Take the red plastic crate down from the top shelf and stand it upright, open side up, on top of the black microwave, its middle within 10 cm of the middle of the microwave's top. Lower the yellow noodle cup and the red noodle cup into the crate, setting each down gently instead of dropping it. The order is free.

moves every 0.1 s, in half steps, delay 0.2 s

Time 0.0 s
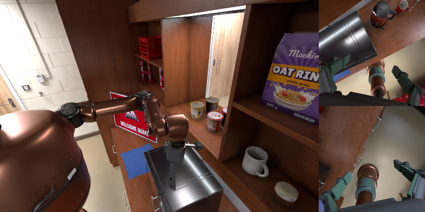C529 R460695244500600500463500407138e380612214 L506648360500600500463500407138e470597440

hold
R500494500 L500494500
R500480500e500478500 L500480500e501502496
R500460500e500458500 L500460500e500494494
R500444500e500440500 L499446501e500484492
R499440501e500436500 L499442501e500474492
R497448500e501442501 L499446501e499474493
R499462499e500456500 L497462500e500486492
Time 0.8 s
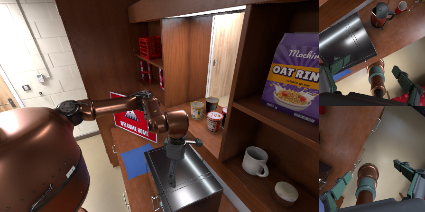C529 R460690244500600500463500407138e380607213 L506643360500600500463500407138e470596439

L499480499e500500492
hold
L500498500
hold
R499498501
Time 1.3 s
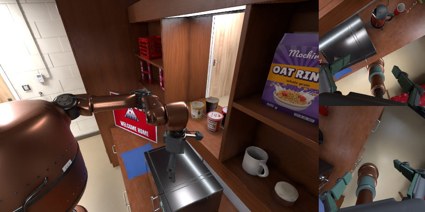C529 R460683244500600500463500407138e380599214 L506636360500600500463500407138e470593438

hold
L500498503500500500460
L498488521500498497460e494472525
L497476545501496493460e486442554
L492458578503492489460e471420585
L489448603503490486460e460424599
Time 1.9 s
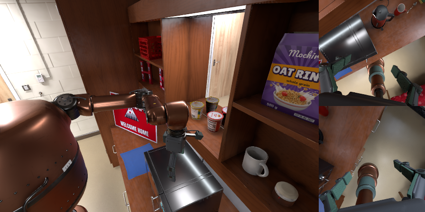C529 R460683244500600500463500407138e380599214 L506635361501600500463501407131e469593439

L486440620504488484460e447436606
L486438626504486484460e437444607
L485438627506486483460
L486438629506486483460
L486436629506486483468
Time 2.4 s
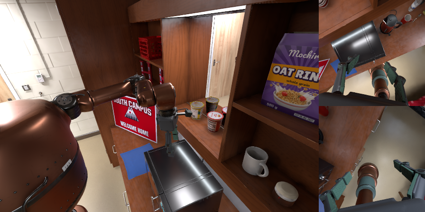C529 R460683244500600500463500407138e380598214 L504624383512599503471506405087e461578458

L486436629506488483500
L486434629506488483500
L486436629506488483500
L485436630506486483500
L481438629506486483500
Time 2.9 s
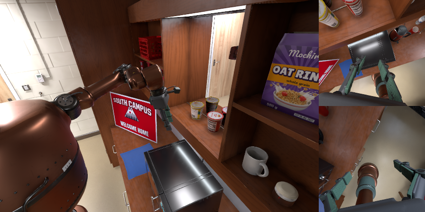C529 R460683244500600500463500407138e380599214 L501612409524597508481513403050e442566478

L479438627504486482500
L478438626504488482500
L477438627504488482500e350418522
L477438627503488483500e351428512
L475440629503486483500e354440503
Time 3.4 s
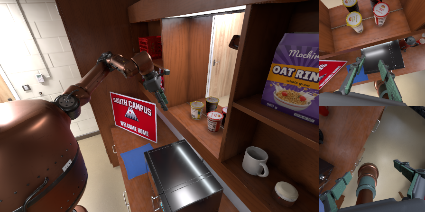C529 R460683244500600500463500407138e380599214 L497599436535592514492518402050e415549490

L474442630502486482500e359450496
L471444630503488480500
L469444631503488480500
L468442630503488480500e385494492
L465444630503488480500e402528506
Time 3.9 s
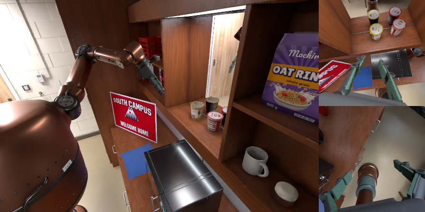C529 R460682244500600500463500407138e380599214 L492587462546587519503519402050e385536490

L464446628502488482500e416560521
L462448627500488480500e431582529
L464452623502490482500e443582525
L464456614500490483500e456582524
L467458606502490484500e480600528
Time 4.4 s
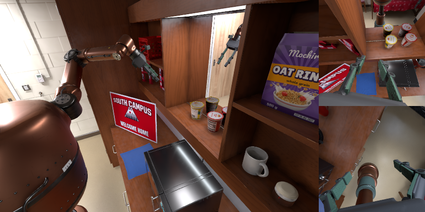C529 R460683244500600500463500407138e380599214 L485576489556580523514519403050e364542492

L470456600502490484500e505622534
L471456602502490484500e531638534
L471452607500490483500e546634527
L468446616500490483500e554612520
L468438619500490480500e544574510
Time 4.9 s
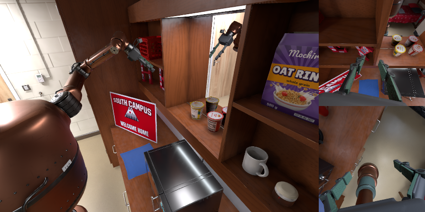C529 R460683244500600500463500407138e380598214 L478566511564572527522517404050e360564498

L468430619500488480500e527536504
L470424617500488480500e517506503
L471418616500488480500e517490503
L474414613502490479500
L479408610500490477500
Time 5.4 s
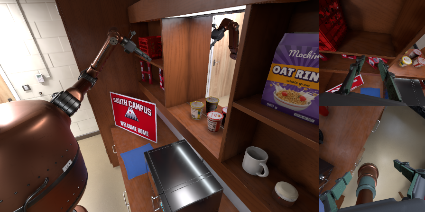C529 R460683244500600500463500407138e380599214 L471554535571563530530512405050e368580500

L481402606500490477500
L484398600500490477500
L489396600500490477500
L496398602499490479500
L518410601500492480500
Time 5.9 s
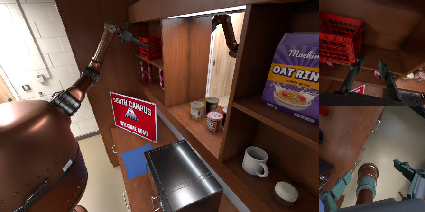C529 R460682244500600500463500407138e380599214 L467537556577554534536506407050e374573501

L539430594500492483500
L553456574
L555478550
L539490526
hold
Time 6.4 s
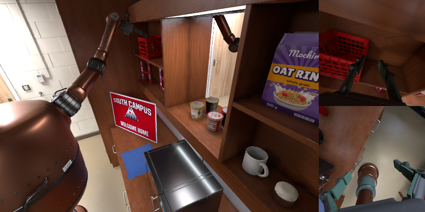C529 R460682244500600500463500407138e380599214 L472520577582544536540500408050e390558498

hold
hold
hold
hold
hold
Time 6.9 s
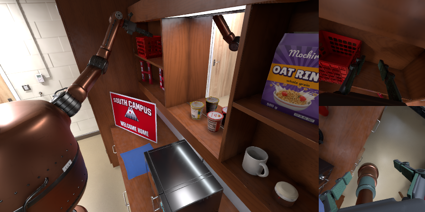C529 R460682244500600500463500407138e380599214 L476520579582543538542500409050e395554497

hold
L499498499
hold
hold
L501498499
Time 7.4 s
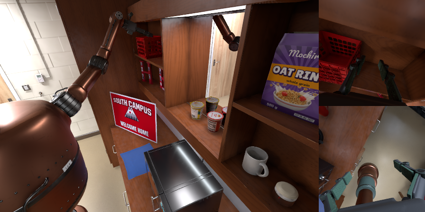C529 R460682244500600500463500407138e380599214 L476520579582543538542501409050e395554497

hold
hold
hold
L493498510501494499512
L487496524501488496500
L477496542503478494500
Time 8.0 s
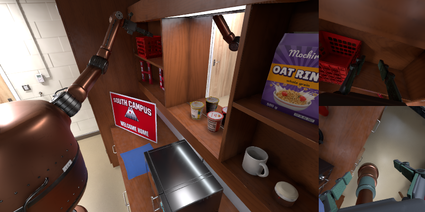C529 R460683244500600500463500407138e380599214 L476520579582543538542501409050e395554497

L473496555503472494500
L471496559504470493500
L473496555504470493500
L477498545504476493500
L483500534504482496500
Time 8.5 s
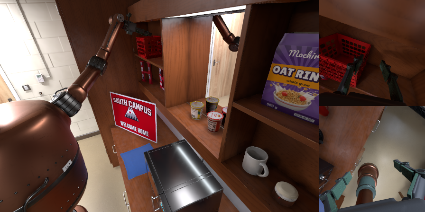C529 R460682244500600500463500407138e380599214 L472519588576540551556500417062e393556498

L489500520503488497500e500510503
Le503506503
hold
hold
hold
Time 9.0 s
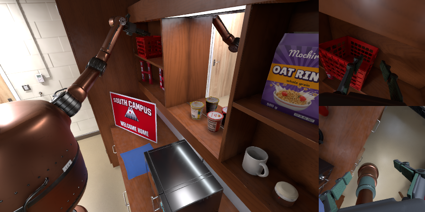C529 R460683244500600500463500407138e380599214 L469519594571537560564500423062e391558498

hold
hold
hold
L499500501
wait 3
L515510510
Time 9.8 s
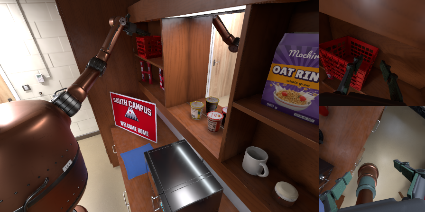C529 R460683244500600500463500407138e380599214 L469519594571537560565500424062e391558498

L535520521
L555532533
L565538537
L565540537
L558538533
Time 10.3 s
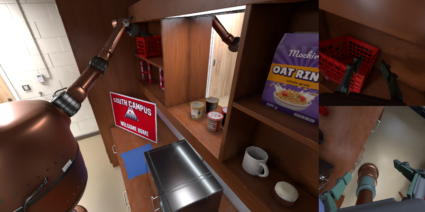C529 R460682244500600500463500407138e380599214 L474523597571537560564500423062e395556497

L546534527
L535528519
L523518511
hold
hold
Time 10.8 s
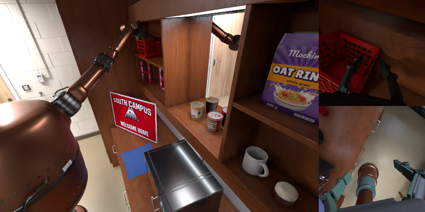C529 R460683244500600500463500407138e380599214 L485530603571536560564500423062e406551493

hold
hold
L499498499500500500460
L500500500500500500460
L500500500500500500460
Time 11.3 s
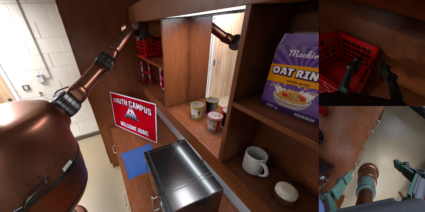C529 R460682244500600500463500407138e380599214 L486531604571536560565500424062e408550493

L499500499500500500460
L499498499500500500460
L499498499500500500460
L499498499500500500466
hold
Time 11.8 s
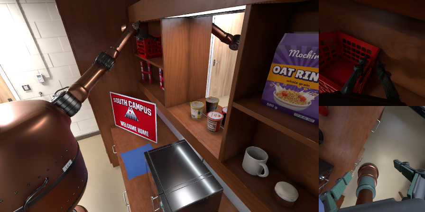C529 R460683244500600500463500407138e380599214 L486531604571537560565501424030e408550493

hold
hold
hold
hold
hold
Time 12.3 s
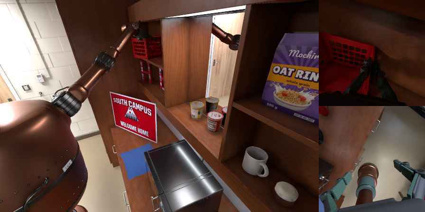C529 R460683244500600500463500407138e380599214 L486531604571537560565501424006e408550493

hold
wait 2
E492504
E471513
E446523
E433528
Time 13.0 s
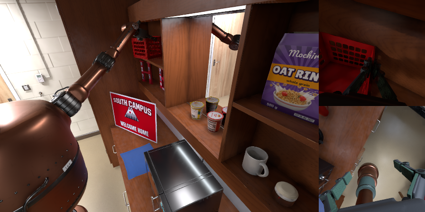C529 R460683244500600500463500407138e380599214 L486531604571537560565500424005e408550493

E443524
hold
hold
hold
hold
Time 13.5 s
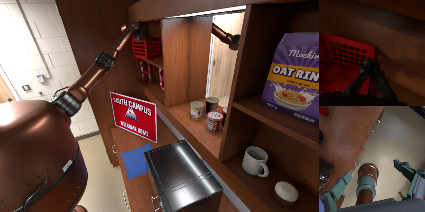C529 R460683244500600500463500407138e380599214 L486531604571537560565500424005e408550493

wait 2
L498496499
L489484491
L477472483
L454470472
L432476465
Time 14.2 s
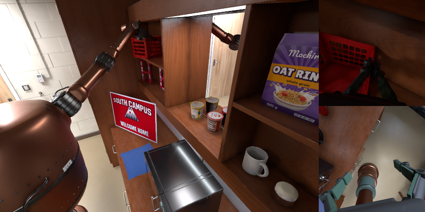C529 R460683244500600500463500407138e380599214 L486530604571537560565500424005e408550493

L406488460
L389494453e381570533
L379498450
L377498446
L377498446
